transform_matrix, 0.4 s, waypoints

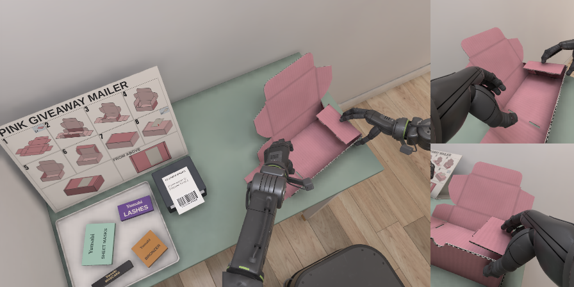R 524 -63 849, 23 56 -80, 92 14 36, 73, tips 12 -2 104, 17 81 105, 3 85 105, -11 82 102, -24 81 89. L 507 171 914, -6 -49 -87, -92 36 -14, 45, tips 13 -11 104, 18 -68 105, 3 -68 105, -10 -69 103, -24 -71 92. Base. Camera 296 489 1738, 38 -17 -91, -43 -90 0
right matrix: -0.318 0.920 0.228 0.524 0.817 0.144 0.559 -0.063 0.481 0.364 -0.797 0.849; gripper: 0.073; thumb: 0.012 -0.002 0.104; index: 0.017 0.081 0.105; middle: 0.003 0.085 0.105; ring: -0.011 0.082 0.102; little: -0.024 0.081 0.089
left matrix: -0.382 -0.923 -0.057 0.507 -0.795 0.359 -0.489 0.171 0.471 -0.141 -0.870 0.914; gripper: 0.045; thumb: 0.013 -0.011 0.104; index: 0.018 -0.068 0.105; middle: 0.003 -0.068 0.105; ring: -0.010 -0.069 0.103; little: -0.024 -0.071 0.092
base: 0.000 0.000 0.000

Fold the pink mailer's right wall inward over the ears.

right matrix: -0.311 0.928 0.205 0.522 0.815 0.149 0.560 -0.064 0.489 0.341 -0.803 0.844; gripper: 0.058; thumb: 0.012 -0.001 0.105; middle: 0.001 0.067 0.105; ring: -0.010 0.081 0.102; little: -0.023 0.082 0.089
left matrix: -0.105 -0.994 0.030 0.533 -0.761 0.061 -0.646 0.203 0.641 -0.091 -0.762 0.924; index: 0.018 -0.066 0.105; little: -0.024 -0.070 0.092
